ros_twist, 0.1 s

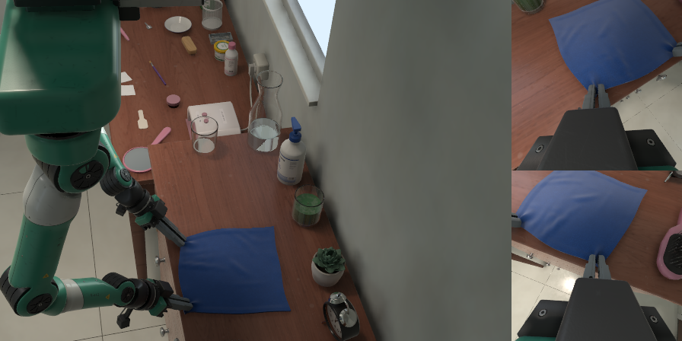R 187 -117 967, 62 25 -75, 38 -93 0, 5. L 186 77 967, 62 -24 -75, -37 -93 -1, 5. Base. Camera 141 -1002 2420, 14 66 -74, 99 -14 7

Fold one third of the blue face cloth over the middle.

right_twist: {linear: {x: -0.002, y: -0.008, z: 0.021}, angular: {x: 0.00, y: 0.00, z: 0.00}}
right_gripper: {position: 0.007}
left_twist: {linear: {x: 0.003, y: -0.003, z: 0.030}, angular: {x: 0.00, y: 0.00, z: 0.00}}
left_gripper: {position: 0.007}
cmd_vel: {linear: {x: 0.000, y: 0.000}, angular: {z: 0.00}}
